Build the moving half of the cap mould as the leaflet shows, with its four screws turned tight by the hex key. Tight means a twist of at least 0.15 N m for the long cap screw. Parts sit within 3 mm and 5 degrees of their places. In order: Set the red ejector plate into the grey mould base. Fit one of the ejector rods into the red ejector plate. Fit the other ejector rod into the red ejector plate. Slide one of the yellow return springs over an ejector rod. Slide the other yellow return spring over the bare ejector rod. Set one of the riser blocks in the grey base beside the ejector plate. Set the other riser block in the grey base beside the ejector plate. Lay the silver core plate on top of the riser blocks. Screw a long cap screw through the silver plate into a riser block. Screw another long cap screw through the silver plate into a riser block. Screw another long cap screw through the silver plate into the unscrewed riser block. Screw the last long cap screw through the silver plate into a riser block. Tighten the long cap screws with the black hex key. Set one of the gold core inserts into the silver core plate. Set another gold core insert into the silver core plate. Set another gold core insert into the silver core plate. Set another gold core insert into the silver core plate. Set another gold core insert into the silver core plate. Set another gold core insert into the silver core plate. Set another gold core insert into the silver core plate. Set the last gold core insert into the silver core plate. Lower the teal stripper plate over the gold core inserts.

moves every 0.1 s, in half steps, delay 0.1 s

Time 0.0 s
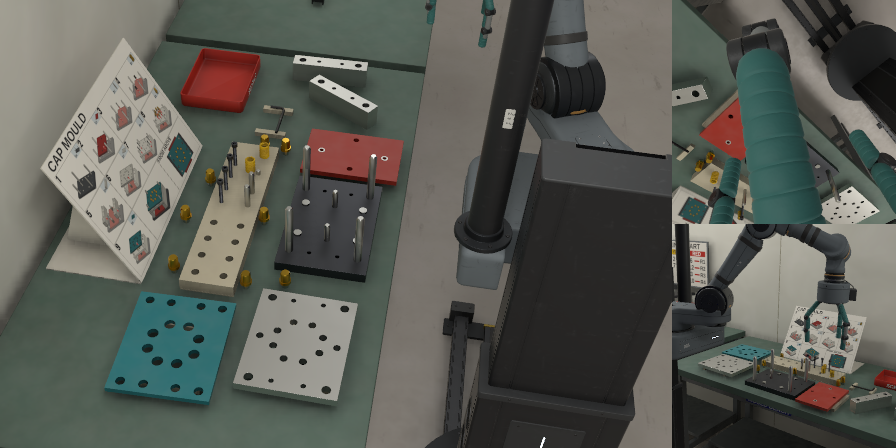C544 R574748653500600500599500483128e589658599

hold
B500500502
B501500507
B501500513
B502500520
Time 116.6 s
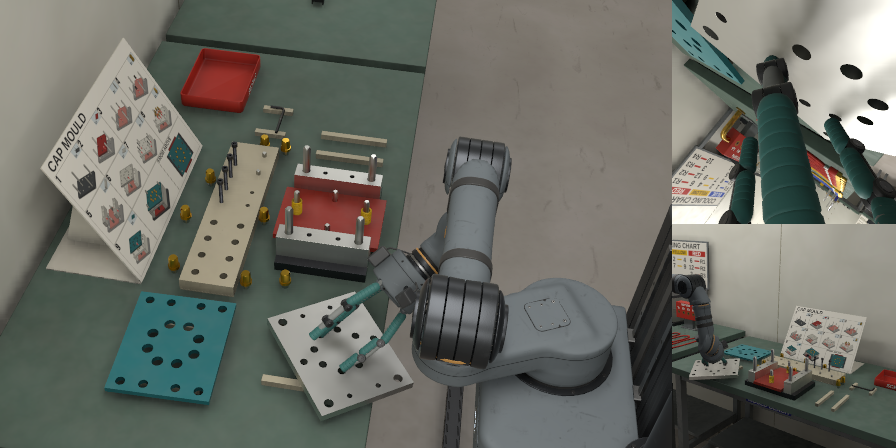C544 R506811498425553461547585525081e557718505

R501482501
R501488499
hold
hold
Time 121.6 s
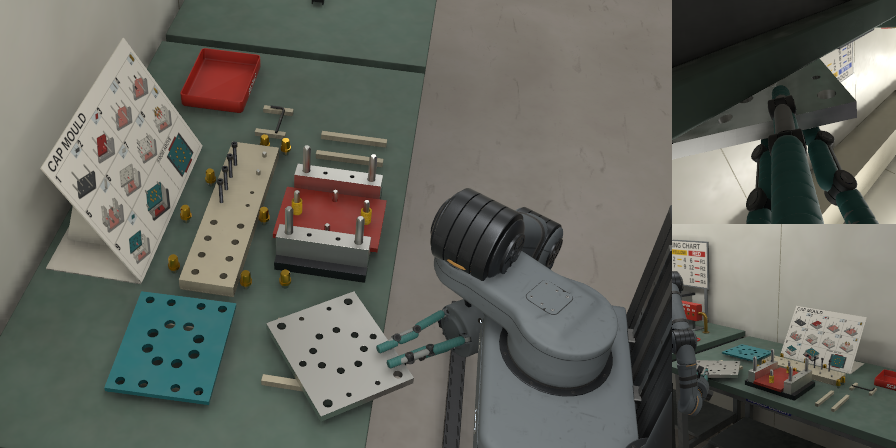C544 R533820497411500455539550423026e587765517

R501496501
R501490501
R501478501497500503500
R500466500
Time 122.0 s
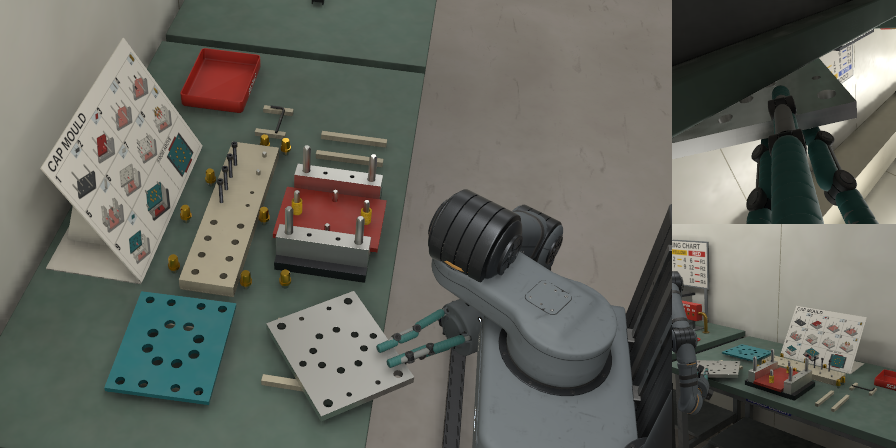C544 R533819497411502454541550423025e587762517

R500460500496500510500
R499464499
R498474496498500517500
hold
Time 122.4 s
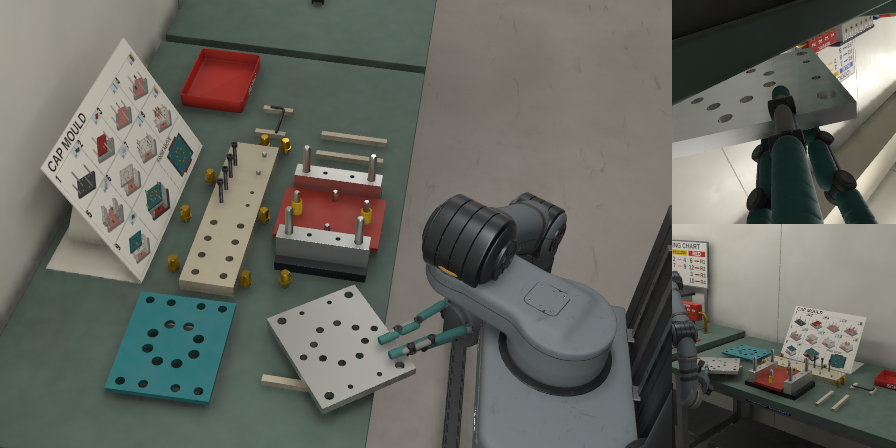C544 R533814498411501454541548422025e588757518

R498484496
R497486497500500514500
R499488499500500517500
R500492497500500517500
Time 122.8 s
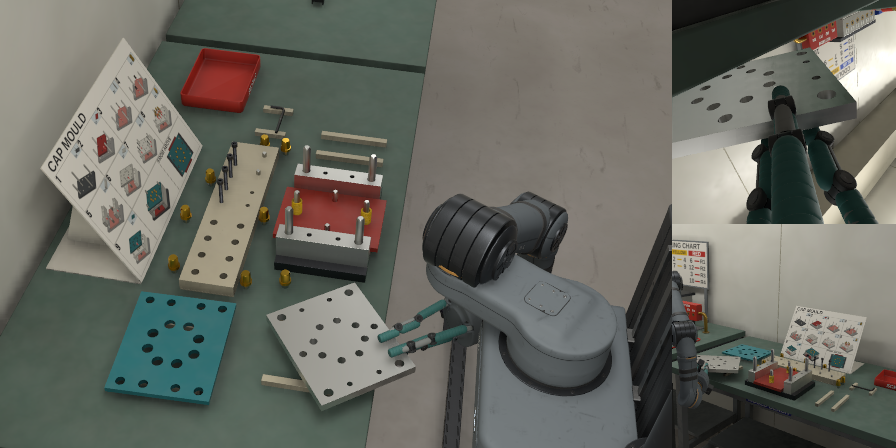C544 R533813497411498454539549422025e588758518

hold
hold
R499482499502500513500
R499474499
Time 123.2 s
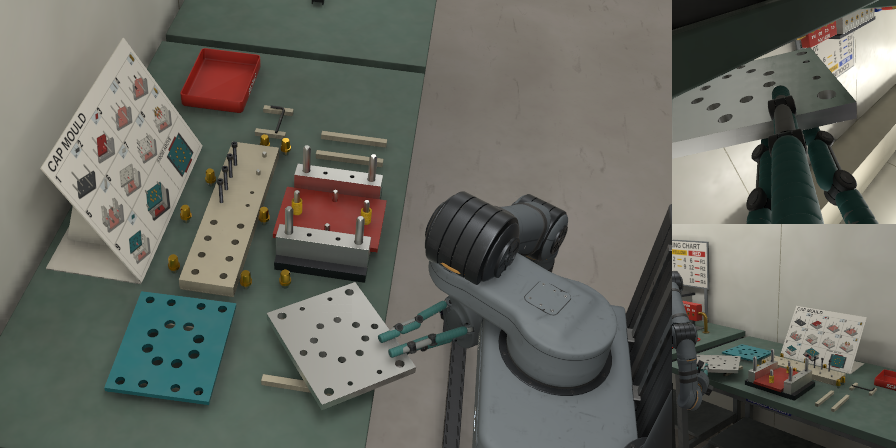C544 R533813497411498455538549422025e588758518

R500462497
R500448497
R500432497
R500422500
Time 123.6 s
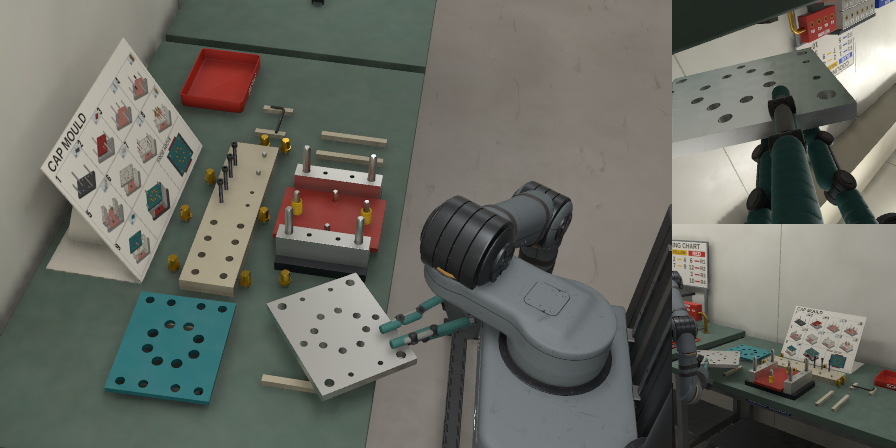C544 R533804498411498455538550422025e589749519

R499416504499500513500
R497418511499504513500
R494428533499510513500
R492442555499514513500e487458493
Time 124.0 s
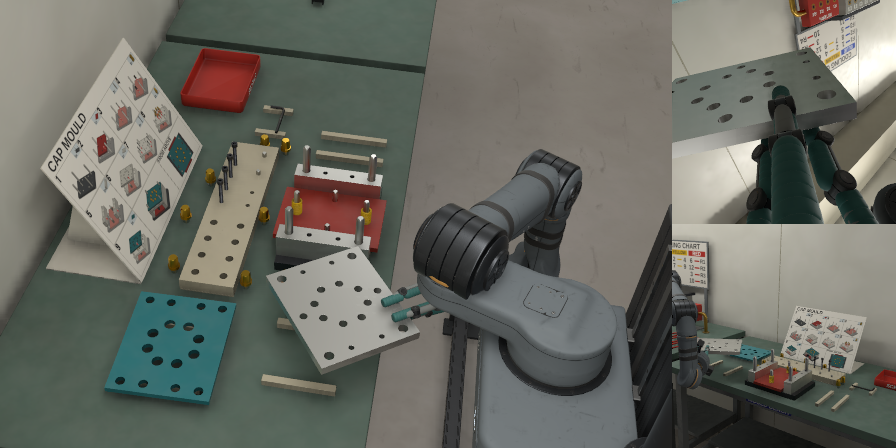C544 R532788501409498458535550421025e590734520

R488462574499518513500e483486498
R485482582500522511500e490500507
R484492587502524513500e495506514
R487494589502524513500
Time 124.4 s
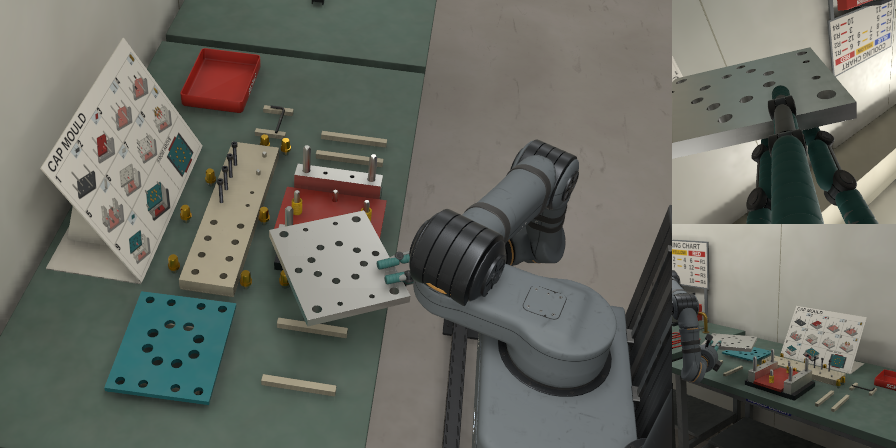C544 R529784518404498472523549416025e587732520

R485494588502524513500
R485492585503524511500
R485490588505524510500
R487490587505524510500
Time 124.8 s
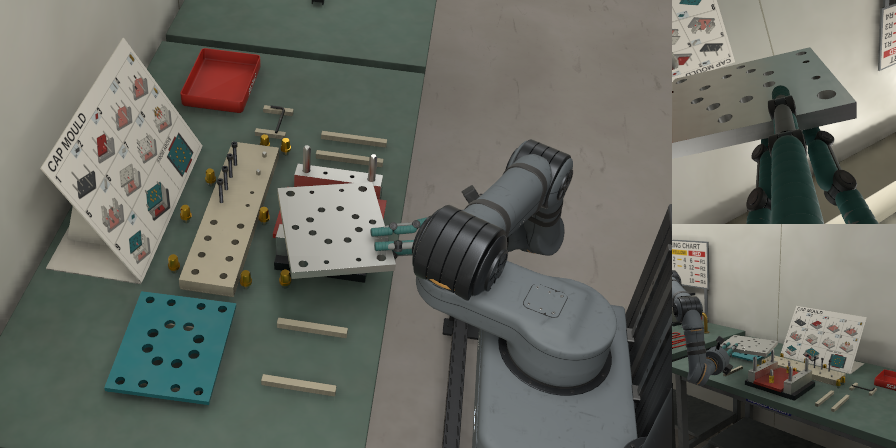C544 R527785537401498490508548413025e585734523

R485490588506524511500
R487490587506522511500e483512506
R487490584506522511500e482512505
R488490580507520510500e483512506
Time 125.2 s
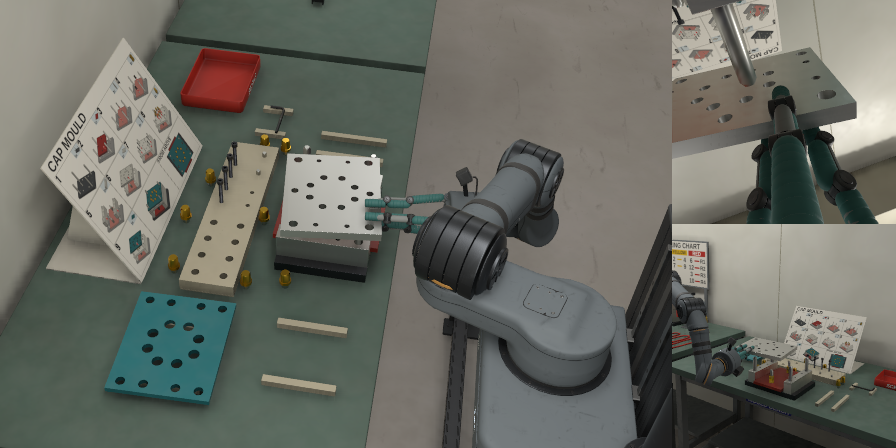C544 R524785556400499507493548412025e582735525

R490492565509516511500e483512506
R494496550509512511500e487518505
R498502528509508511500e493522502
R500502511e496520499
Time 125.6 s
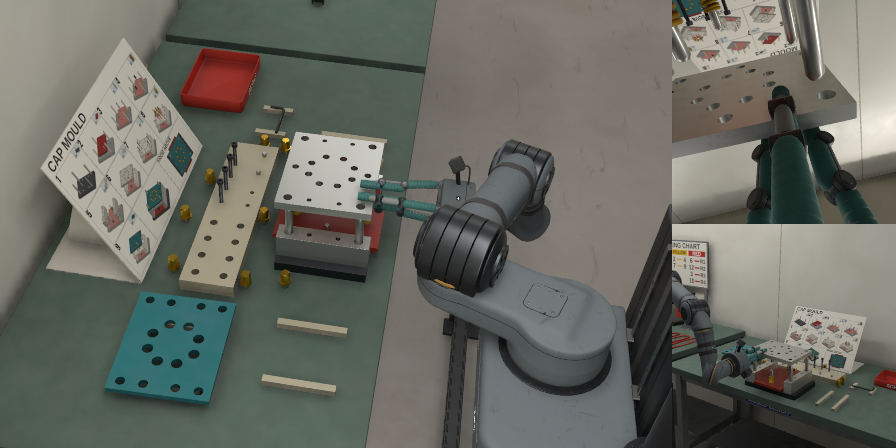C544 R522786567401499517484548413025e580737527

Re496512496
Re496504496
Re496500493
R501490499510500510500e496504493
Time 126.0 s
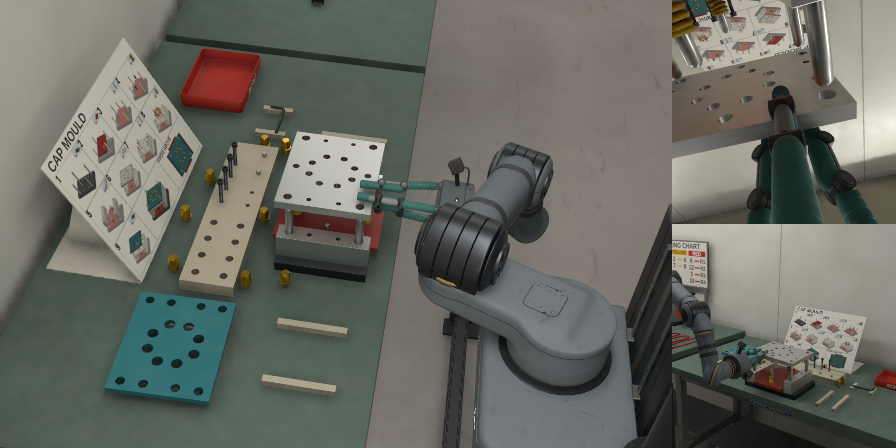C544 R522787567402499517484548414025e580738527

Re494504494
R500490500510498510500
R500490500510498510500
hold
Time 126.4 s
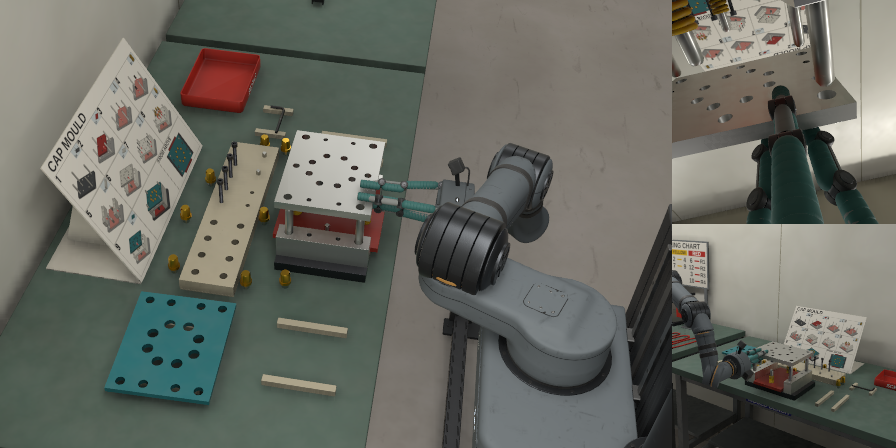C544 R522788567401499516486550415025e580739527

R501490499
R501494496510500510500
R501500496512498508500
R503504497
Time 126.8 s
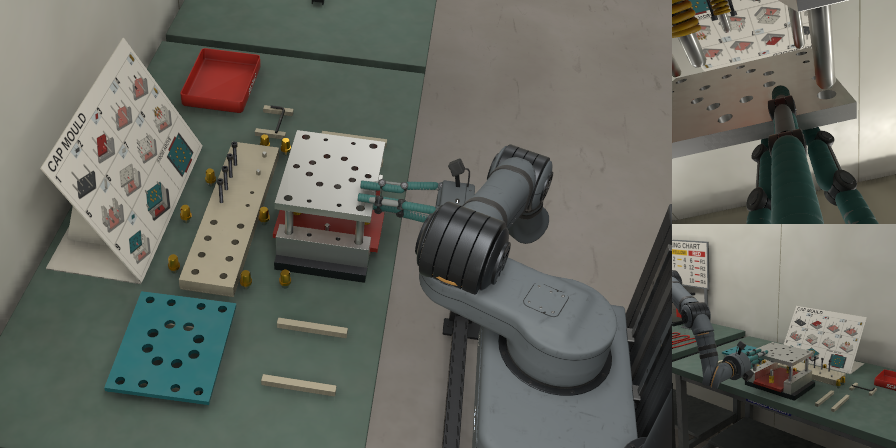C544 R523789567401499516486552416025e580740527

R501506499
R501504499
R500504497e497512494
R500508497e497516494
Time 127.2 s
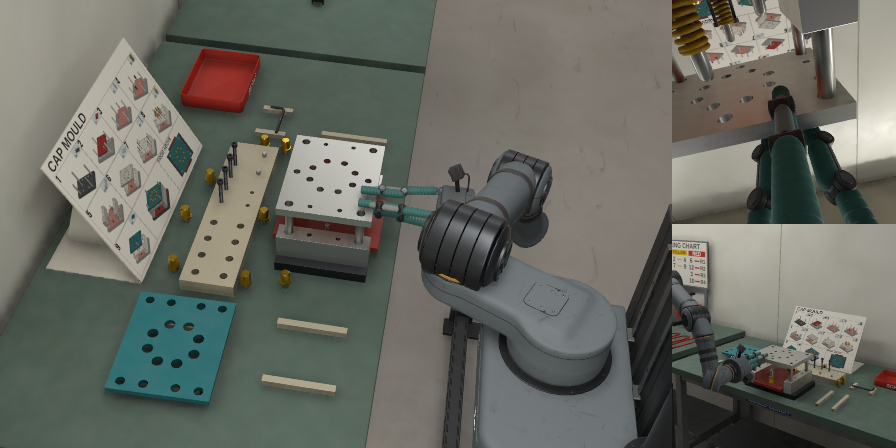C544 R523792567401500517485552416025e581743527

R499512499e497526497
R499516499e497528497
R500516497e497526494
R500520497e497536494
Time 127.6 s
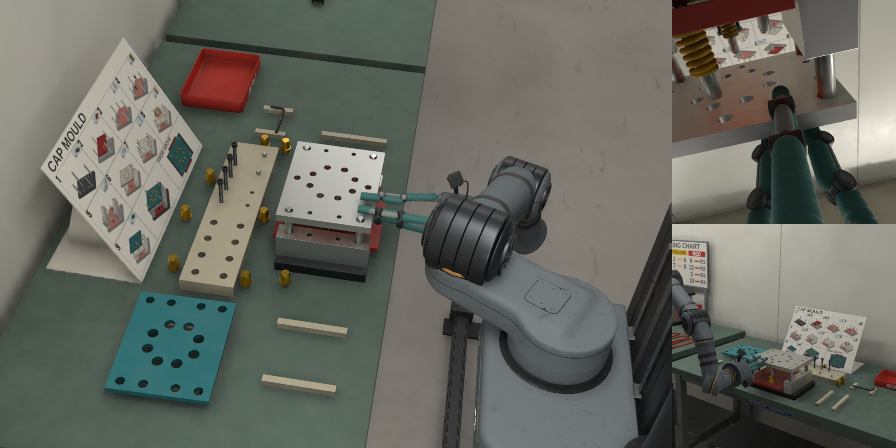C544 R523797567401500517486552416025e581748528

R499516499e496534493
R500514497e498528496
R500514497e498528496
R499514499e497526494
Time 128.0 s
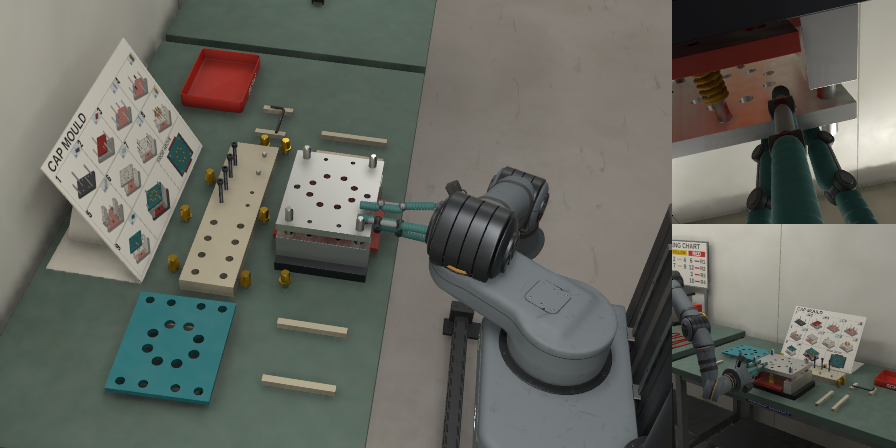C544 R523803567401499517486552416025e581753527

R499510499e497524494
R500502497e498518496
R499500499e496516493
Re494510494
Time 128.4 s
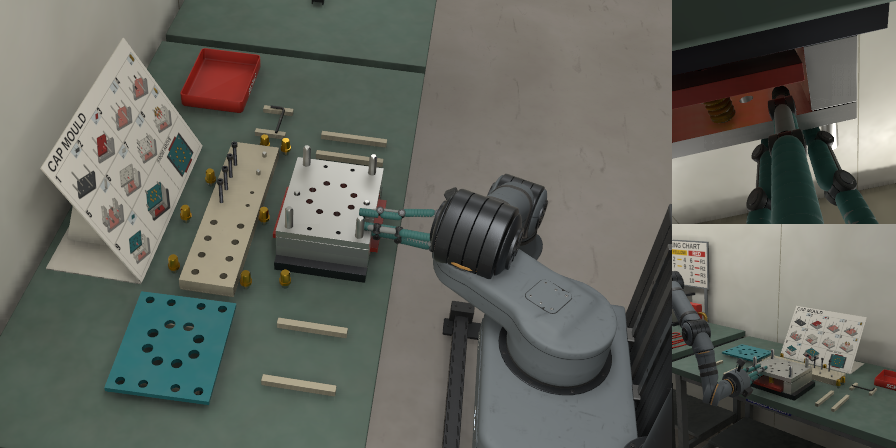C544 R523806567401499517486552416025e581756528

hold
hold
hold
R500496497503500500510
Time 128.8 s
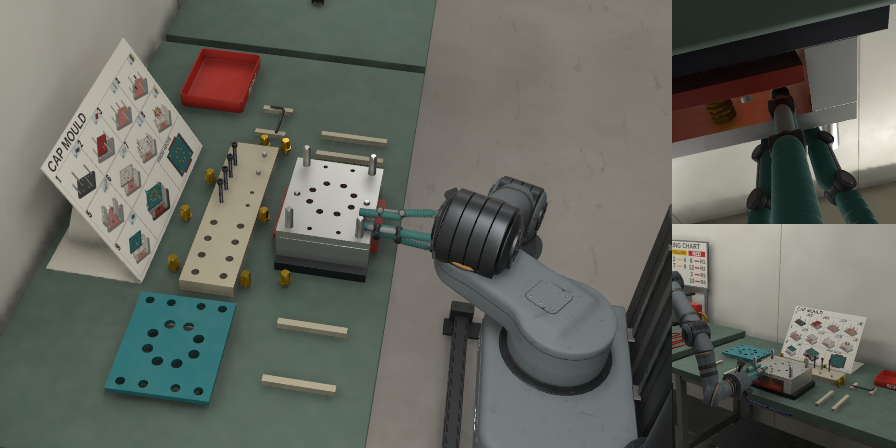C544 R523806567401499517485551415025e581757527

R500496497503500500505
hold
hold
R500500497503498503506
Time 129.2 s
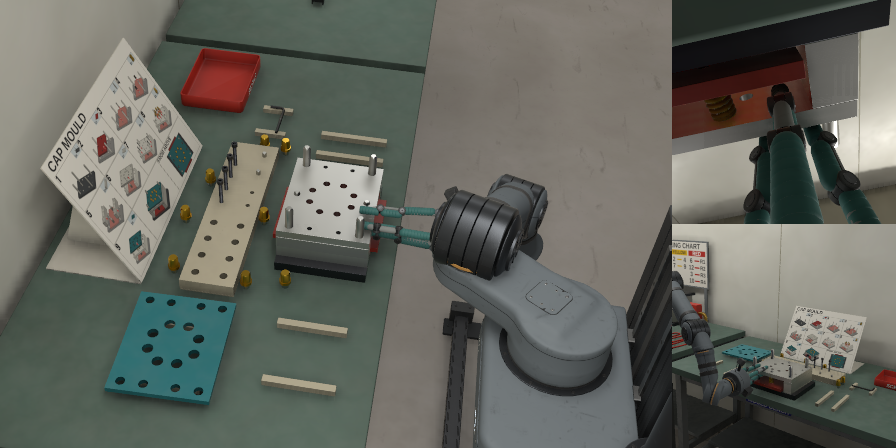C544 R523805568401500517485552416031e581756527

R504498498501500501500
R510498501497500500500
R521498501
R530500501499502499500
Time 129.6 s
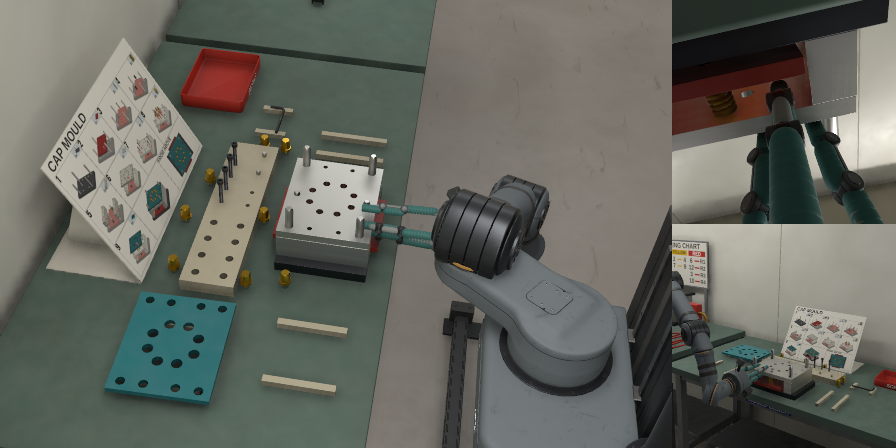C544 R525805568401499517485551415037e583756528

R538500498e524504492
R539498493499500499500
R535490495497500492500
R528482496497500483500
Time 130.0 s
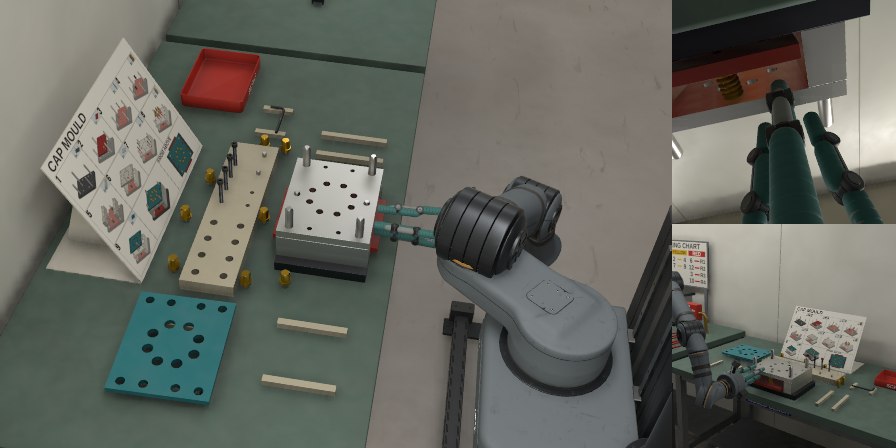C544 R534804567402503518486550415037e588754526

R518472495496498475500
R511466494495498468500
R508462494495498465500
R510460495495498465500
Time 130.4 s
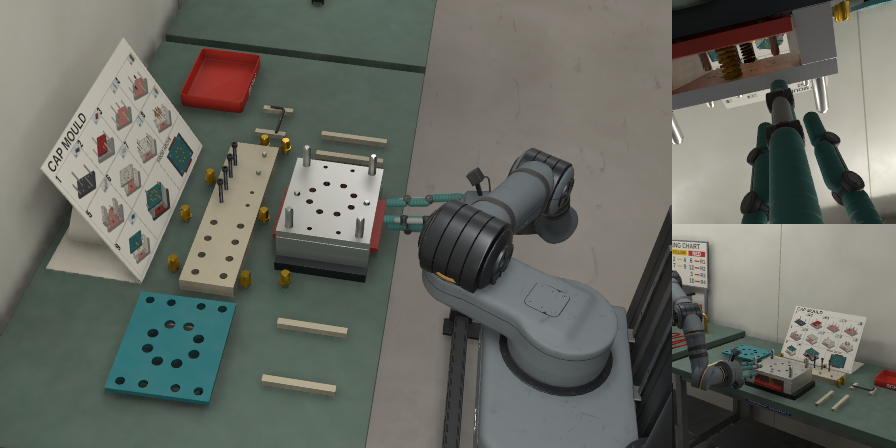C544 R537799566404522518495550413037e588739524

R510462495495498465500
R507466496495498465500
R500470497493498463500
R494474500492500465500
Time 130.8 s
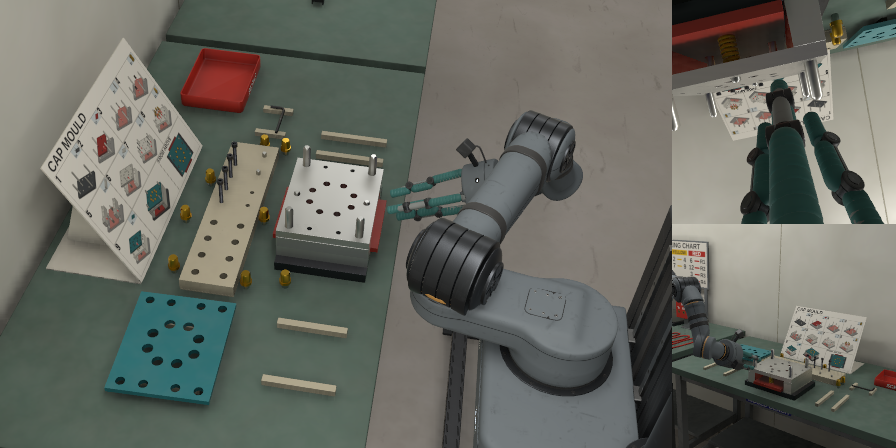C544 R539790565415550516510544411037e580712518

R487480502493500466500
R480486503495498465500
R475488504493498463500
R473490502493500463500
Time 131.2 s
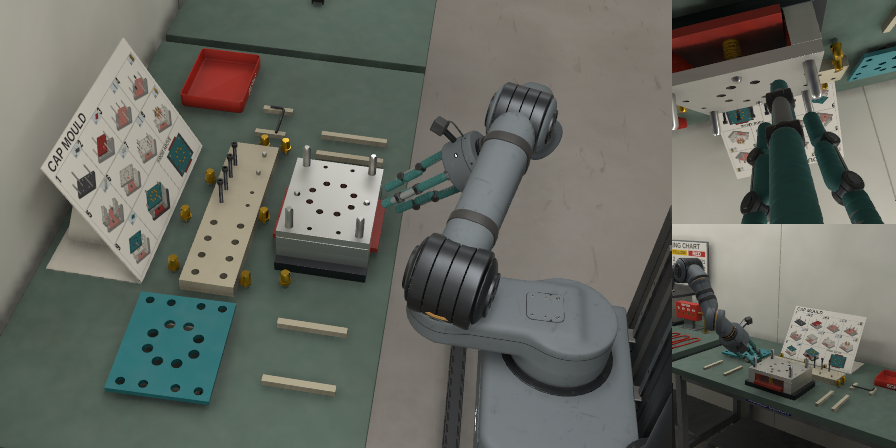C544 R535786565431571512520535409037e568697514

R475490504495500465500
R475490504495500465500
R476490505493500463500
R475488504493500463500
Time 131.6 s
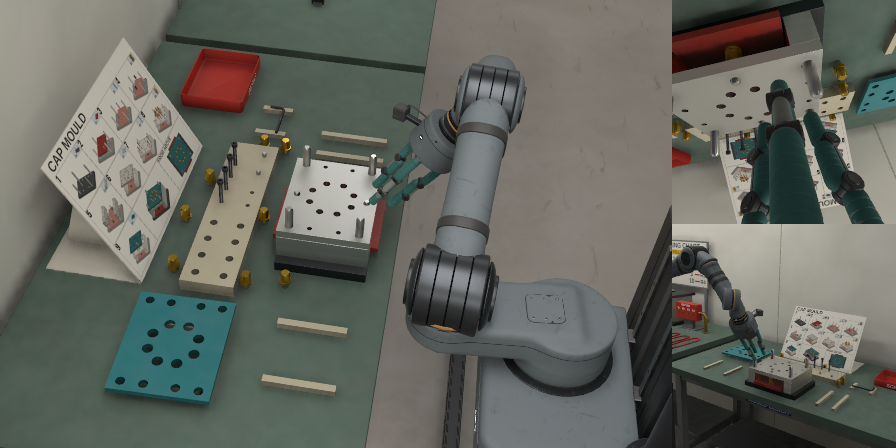C544 R530784566452587509528525407037e554688511

R475488504495500465500
R475488504495500465500
R476488505493500463500
R476488505493500463500
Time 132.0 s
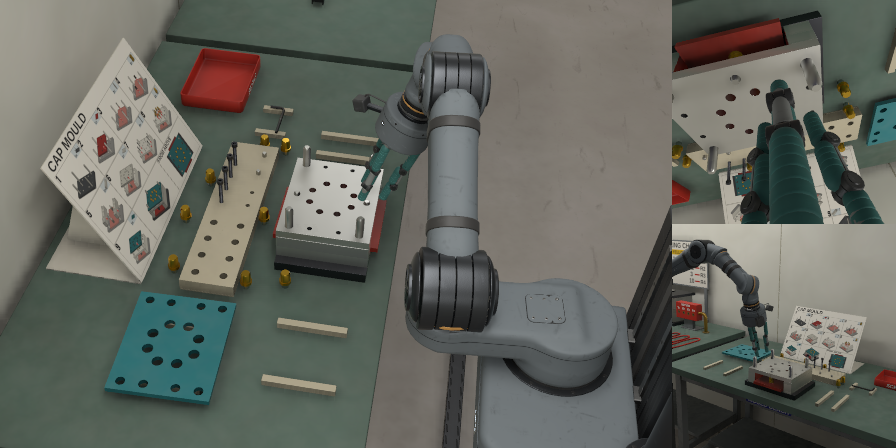C544 R524782567477597504533512406037e541684511

R479488505495502465500
R482488502496502469500
R487482502498500479500
R493478502500500489500
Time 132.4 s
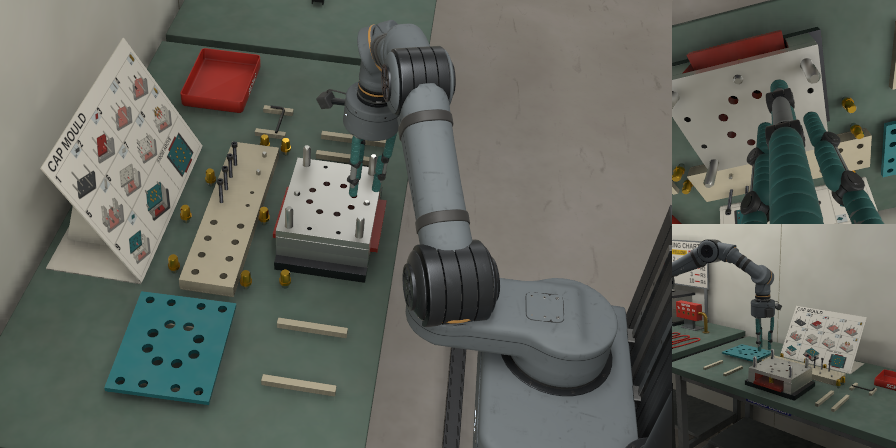C544 R520778568498600501534502406037e531684513

hold
hold
R501500499
hold
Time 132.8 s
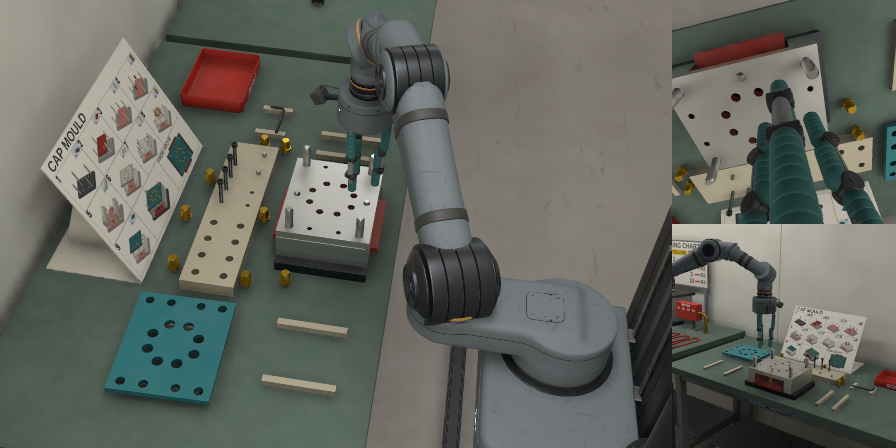C544 R520776568500600501534501406037e530683512

B500499500
B500495500
B500486500
B500476500
B500466500
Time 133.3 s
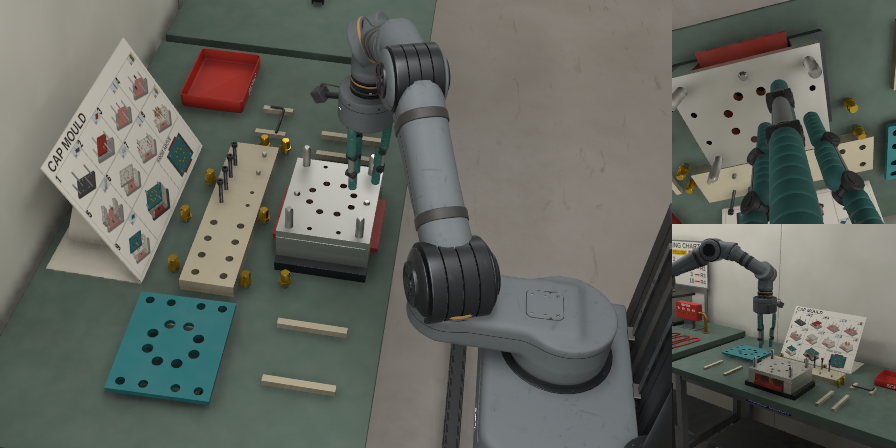C544 R520776571500600502534502406037e531683518

B500458500
B499450500
B499443500
B500438499
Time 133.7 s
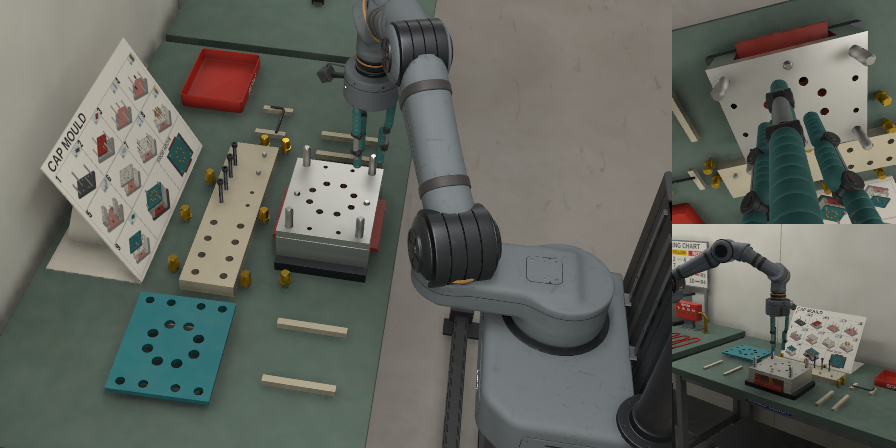C544 R524776590500600502534502406037e534683538

B500435499
B500432500
B500431500
B499431500
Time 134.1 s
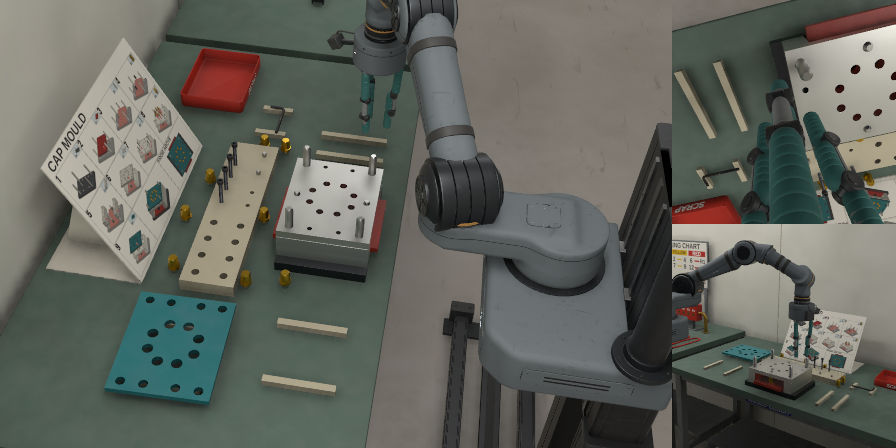C544 R528776619500600501534501406037e539683567

B499434500
B500438500
B500444499
B500450499
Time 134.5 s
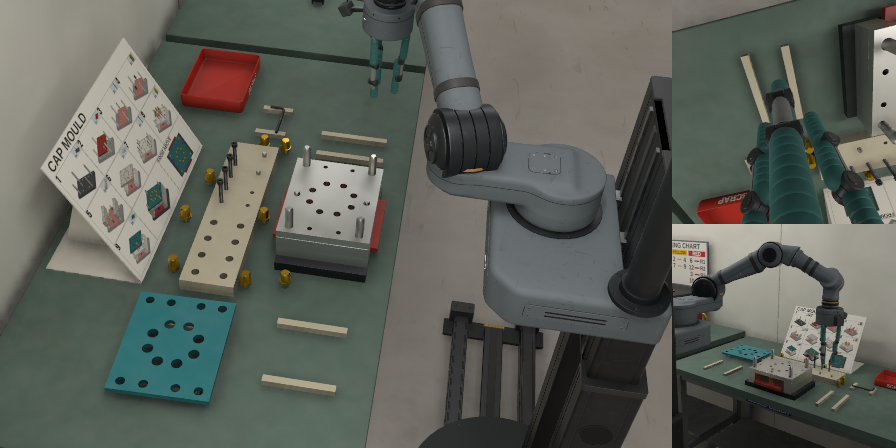C544 R533777647500600501534501406037e544683594

B500456500
B500464500
B500474500
B500484500
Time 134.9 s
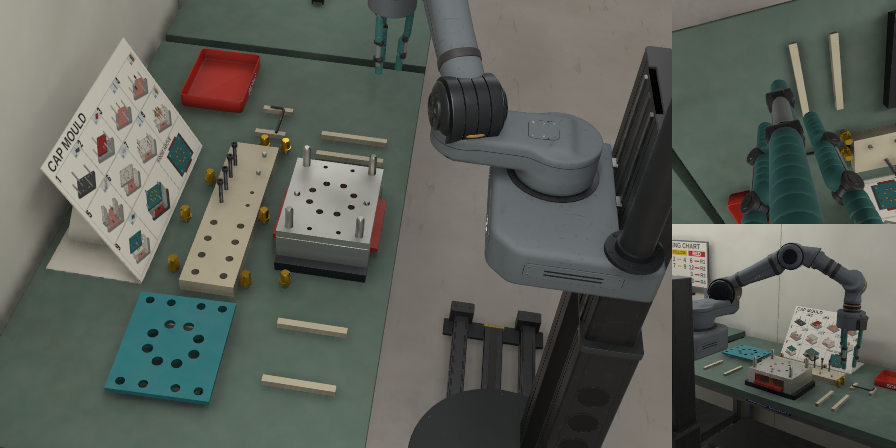C544 R536777665500600501534501406037e546683610

hold
R498498496
hold
hold
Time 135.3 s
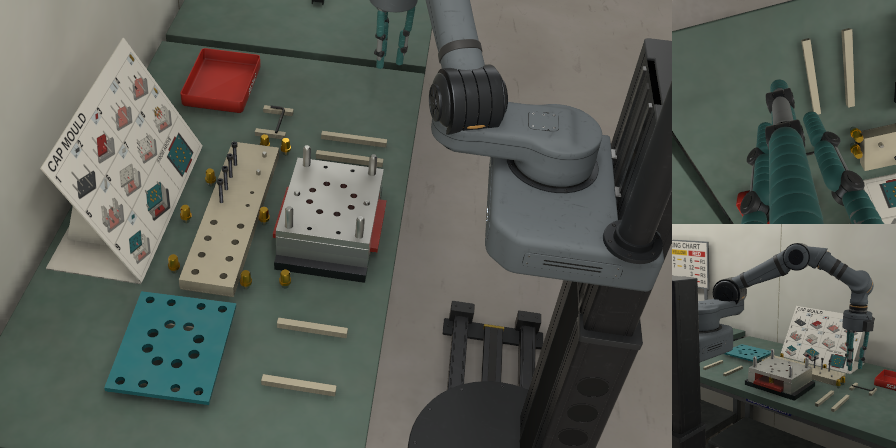C544 R537776666500600501534501406037e546683611

hold
R497488500500498500500
R488474492500492500490
R462478476500472500500
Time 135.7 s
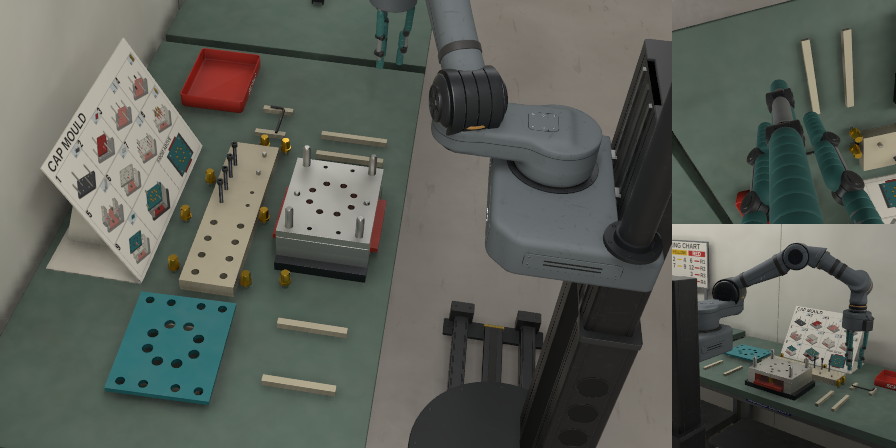C544 R536775667500600501535501406037e546681610

R432490458500452500500
R412502445499438499500
R408508441499432499500
R405512441500430500500
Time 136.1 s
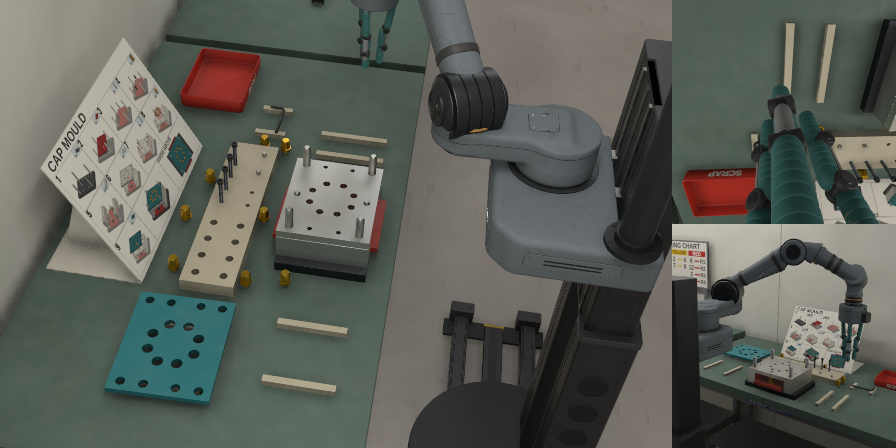C544 R524773659500600501562501421027e540679605

R405512441500430500500
R408510441500430500500
R406510439500430500500
R405512441499430501500
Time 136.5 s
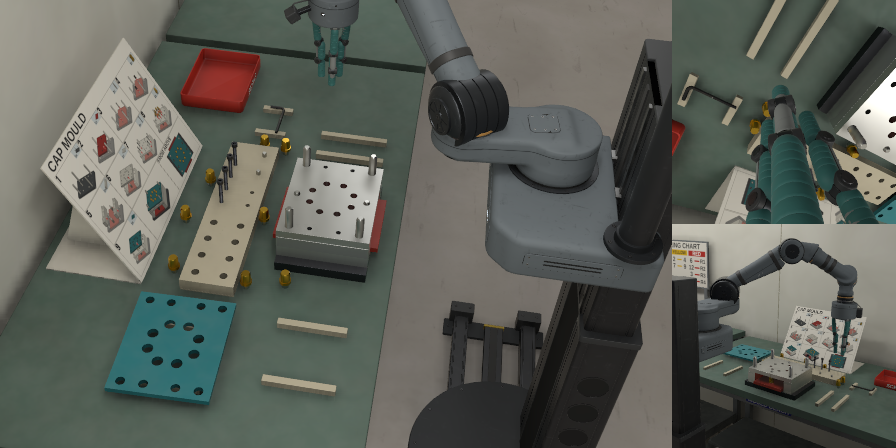C544 R501776645500600501595500470027e526680596

R405512441499430501500
R406512442500430500500
R405510441500430500500
R406510439499430501500
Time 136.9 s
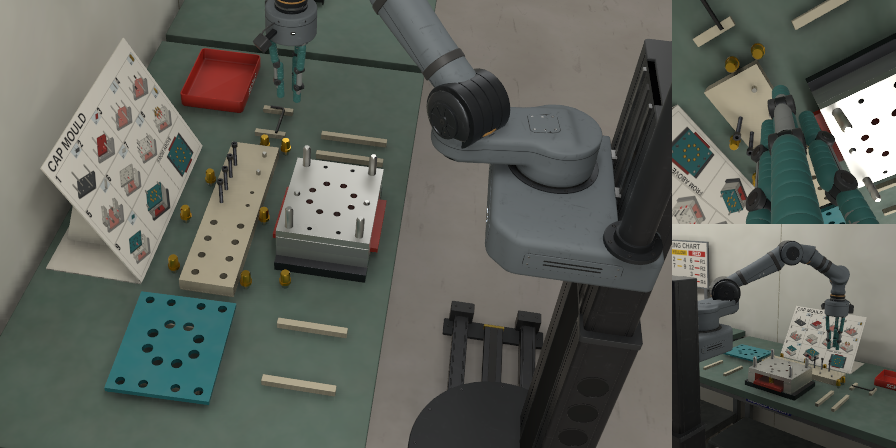C544 R480778632500600501597499523027e514683590

R408514441499432501500
R415524447499438501500
R424538453499444501500
R447556466499460501500
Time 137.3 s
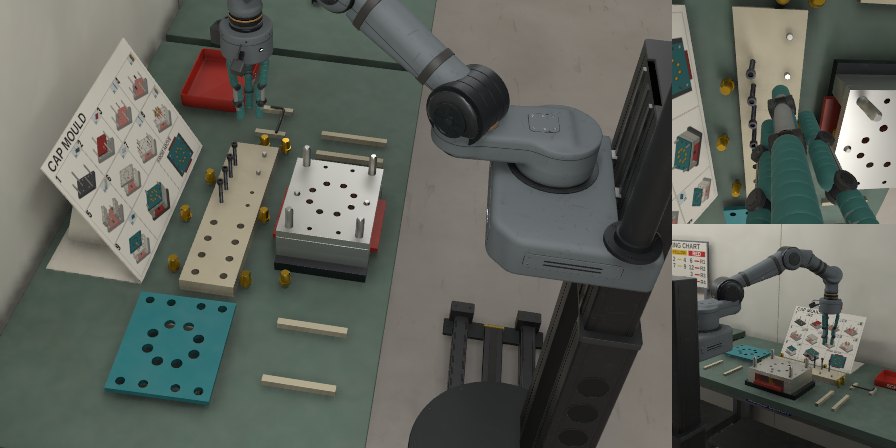C544 R461782620501600500575499566027e503692586

R468566481500478503500
R487556493500490503500
R496538499
R500520503
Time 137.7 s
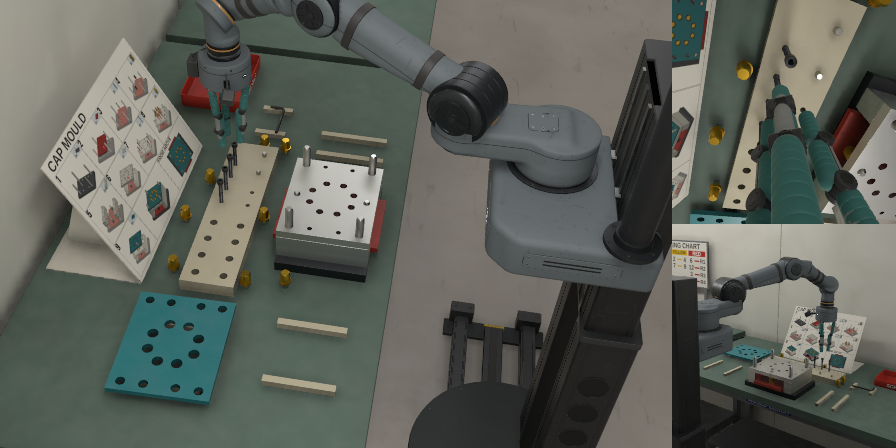C544 R454794616501600500563499578027e499700586

hold
hold
hold
R499508499
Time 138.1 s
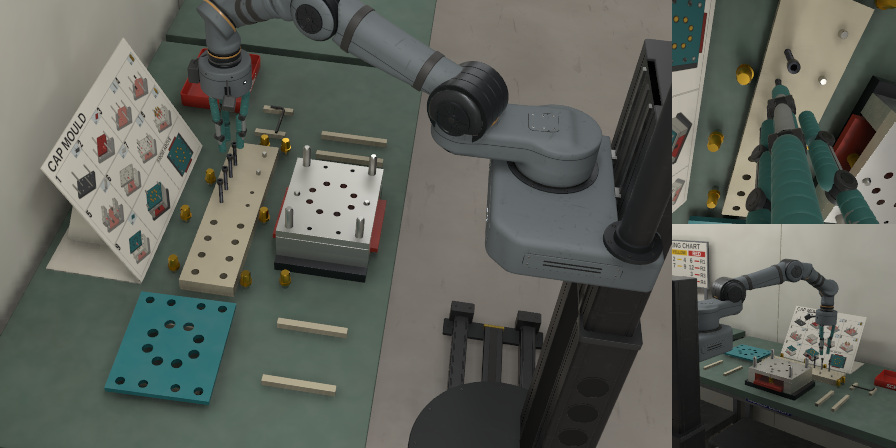C544 R454796616500600500564500577027e499700586

R497518497
R497530497
R499538499
R500534500e497528497
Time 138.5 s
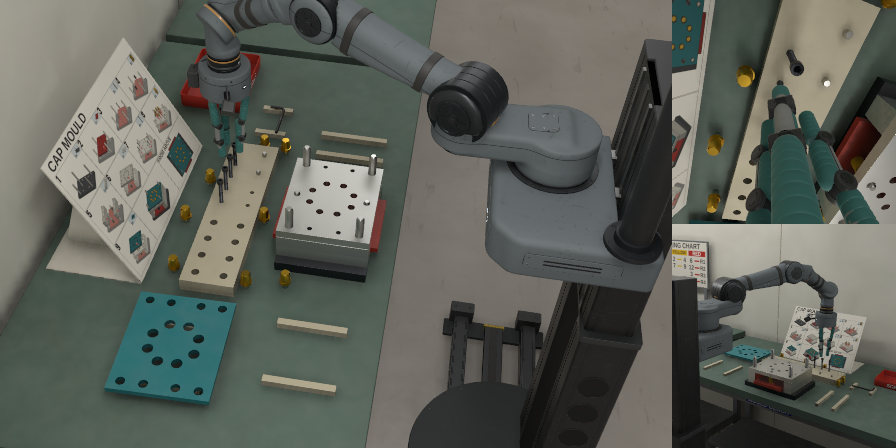C544 R454801616500600500564500577027e498704586

R499524501499500501483
R500512500
R500504500501500501500
hold
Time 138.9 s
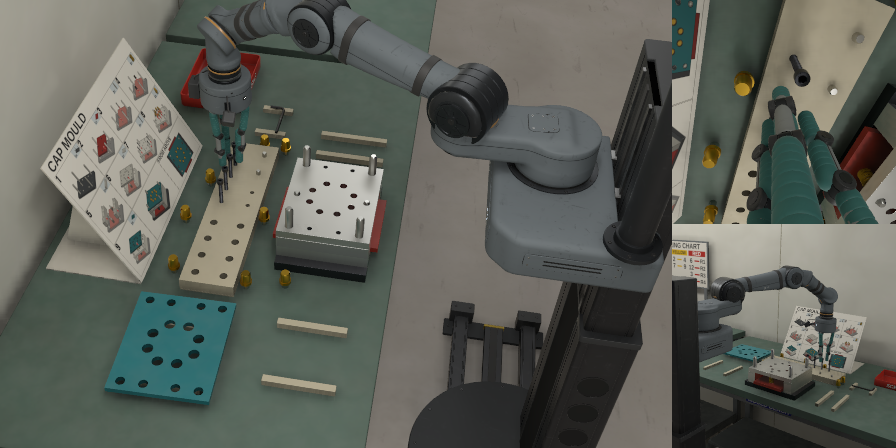C544 R454805616500600499564501577019e498707586

hold
R500500500
R500498500
R500486500500500500497
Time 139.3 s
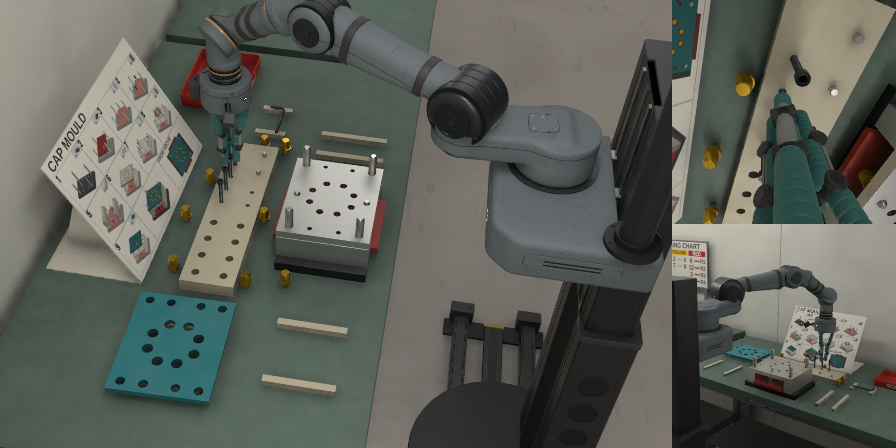C544 R454805616499600500564500577013e498707586

R500468500500500500497
R500446500500500500497
R504426498500496500497
R515418487499482499497
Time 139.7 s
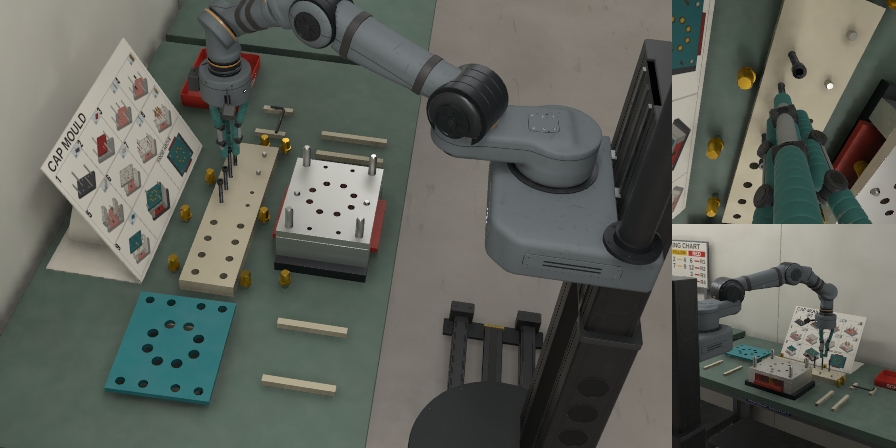C544 R454796616499600500563500577012e500699585

R528422474499464499497
R543446458500442500497
R556472446501426499497
R563486439500418497497
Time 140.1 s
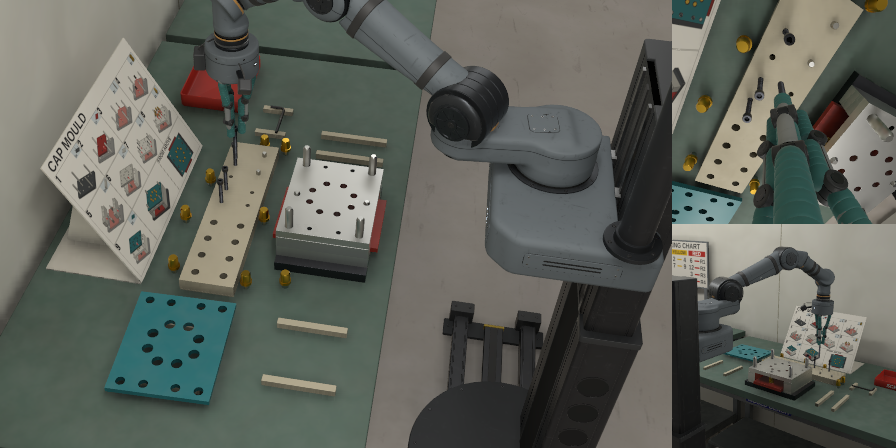C544 R461783609498600500535500594012e506682577

R563490439500416497497
R562492440500418497500
R562492440500418497497
R563492439500416497497
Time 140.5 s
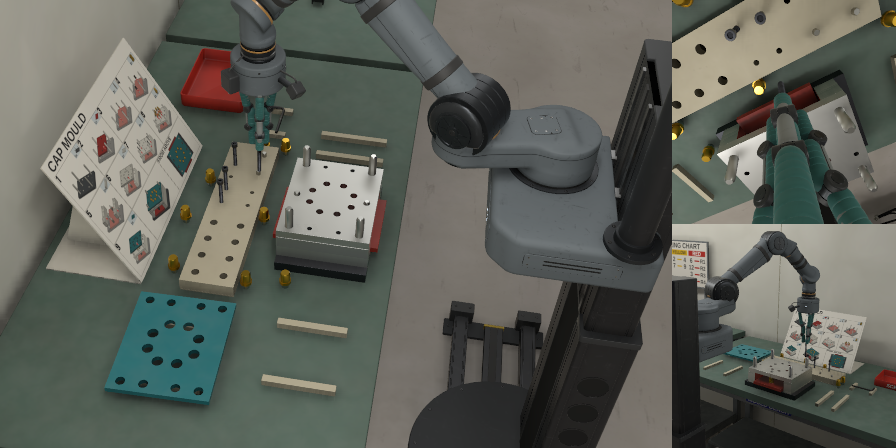C544 R474781596499600501474499597012e514669568

R562492437497418497497
R562492440497418497497
R562492440500418497497
R562492440500418497497
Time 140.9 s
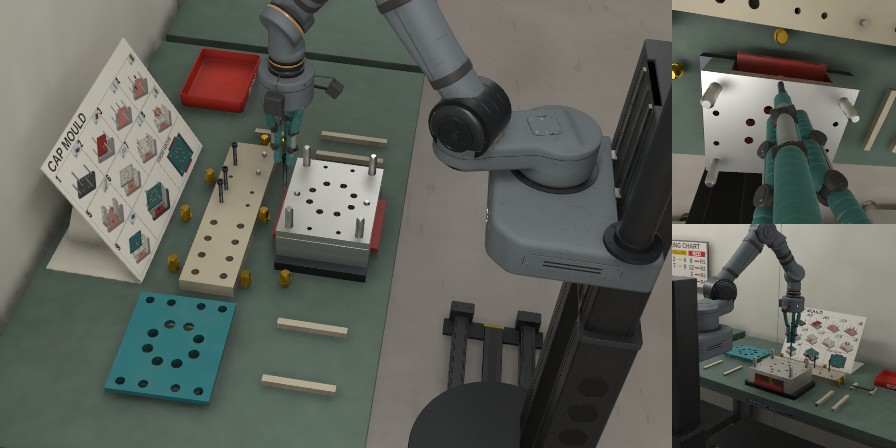C544 R487779582499600500423499563012e522660560

R560492439500418497497
R560492439499418499497
R562492440499418499500e538476459
R559498443499422499500
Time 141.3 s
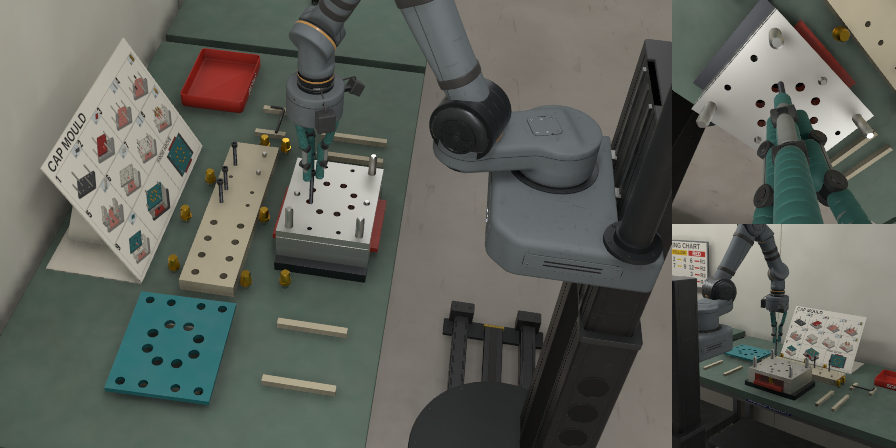C544 R500777569499600500400499507012e531654552

R552506447500432497500
R532518469500456497500e502502483
R512526490499480499500e486512495
R503518497
